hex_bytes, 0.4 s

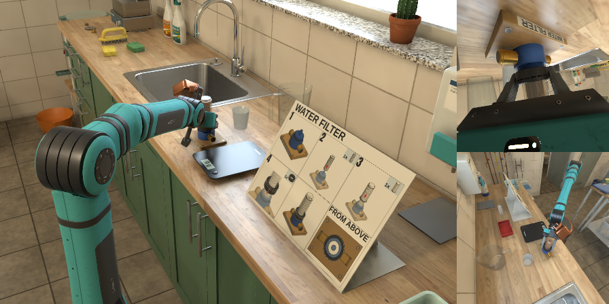R -73 711 1423, 21 57 79, -97 0 25, 58. Base. Camera 771, 0 50 87, 100 0 0

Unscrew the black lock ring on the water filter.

80080E8006E180673690F800800800
